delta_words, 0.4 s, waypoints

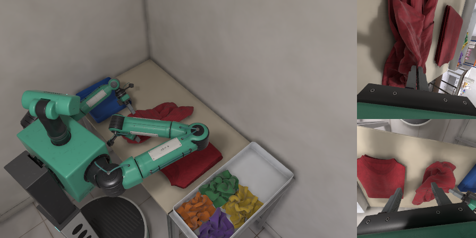R -245 1272 872, 17 94 30, -87 0 50, 70. L -287 1426 1165, 51 71 -49, 41 -70 -59, 3. Base. Camera 1543, 0 79 61, 100 0 0

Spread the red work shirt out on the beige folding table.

R right 0 tipaway 0 L left 57 up 54 near 10 tipaway 15 ccw 3 tipright 1 close 3 B500500500
